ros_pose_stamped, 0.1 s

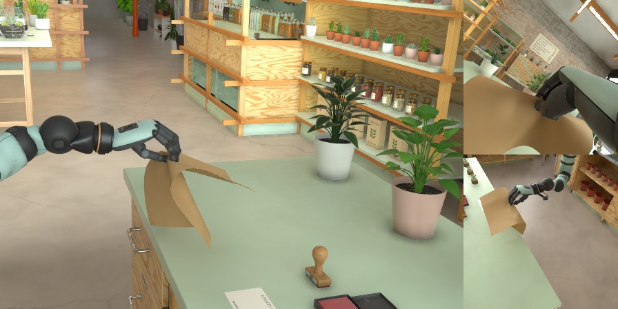R 461 178 1103, 70 2 -71, 71 2 70, 0, tips 15 43 122, 21 56 125, 5 56 124, -11 53 121, -30 54 110. Base. Camera 236 -981 1482, 29 91 -30, 96 -29 4
pose: {position: {x: 0.4606, y: 0.1776, z: 1.1030}, orientation: {x: 0.643, y: 0.664, z: 0.273, w: 0.266}}
gripper: {position: 0.0000}
thumb: {thumb_x: 0.0155, thumb_y: 0.0432, thumb_z: 0.1219}
index: {index_x: 0.0213, index_y: 0.0564, index_z: 0.1248}
middle: {middle_x: 0.0050, middle_y: 0.0562, middle_z: 0.1242}
ring: {ring_x: -0.0113, ring_y: 0.0526, ring_z: 0.1212}
little: {little_x: -0.0295, little_y: 0.0540, little_z: 0.1095}
base: {forward: 0.0000, left: 0.0000, turn_left: 0.000}

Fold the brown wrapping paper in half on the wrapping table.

pose: {position: {x: 0.5037, y: 0.1792, z: 1.1021}, orientation: {x: 0.643, y: 0.663, z: 0.275, w: 0.266}}
gripper: {position: 0.0006}
thumb: {thumb_x: 0.0165, thumb_y: 0.0522, thumb_z: 0.1179}
index: {index_x: 0.0203, index_y: 0.0492, index_z: 0.1217}
middle: {middle_x: 0.0050, middle_y: 0.0541, middle_z: 0.1231}
ring: {ring_x: -0.0115, ring_y: 0.0531, ring_z: 0.1212}
little: {little_x: -0.0295, little_y: 0.0530, little_z: 0.1095}
base: {forward: 0.0001, left: 0.0000, turn_left: 0.000}
